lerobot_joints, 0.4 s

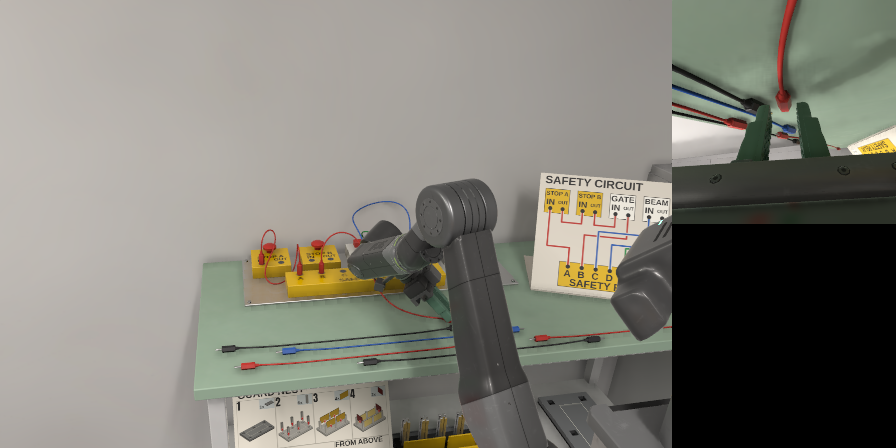R joints -16 39 82 -32 93 -40, 519 -52 866, -31 -64 -70, 90 -44 -1, 23. Torso joints 275. Base. Camera -498 411 1575, 89 -17 -41, -18 -98 2
{"j1.pos": -15.6, "j2.pos": 38.9, "j3.pos": 81.8, "j4.pos": -32.1, "j5.pos": 92.8, "j6.pos": -40.3, "grip.pos": 21, "t1.pos": 274.7, "forward.pos": 0.0, "left.pos": 0.0, "turn_left.pos": 0.0}

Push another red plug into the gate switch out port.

{"j1.pos": -15.4, "j2.pos": 39.3, "j3.pos": 82.6, "j4.pos": -32.2, "j5.pos": 91.7, "j6.pos": -39.8, "grip.pos": 21, "t1.pos": 274.8, "forward.pos": 0.0, "left.pos": 0.0, "turn_left.pos": 0.0}
